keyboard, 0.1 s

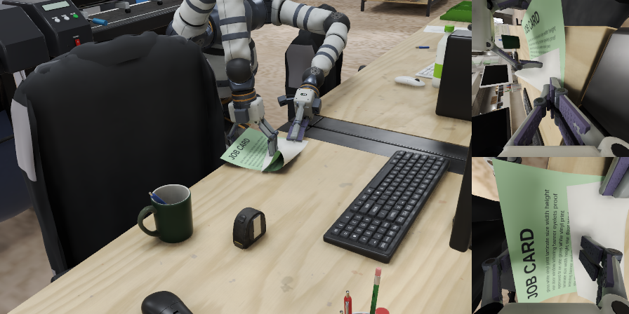R 25 592 1165, 14 99 -6, 92 -15 -37, 101. L 143 576 1219, -33 44 -83, 16 90 42, 0. Camera 594, -2 46 89, 100 4 0

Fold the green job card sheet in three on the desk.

R> d1 r5 i2 j4 x1
